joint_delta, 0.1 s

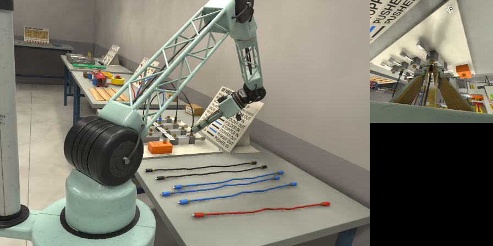R joints 35 47 91 44 70 41, 780 -255 97, 15 69 -70, -98 22 0, 13. Torso joints 19. Base. Camera -617 -176 534, 96 -1 -29, 3 -99 13

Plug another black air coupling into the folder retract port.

R500504501501496497487 B500500500
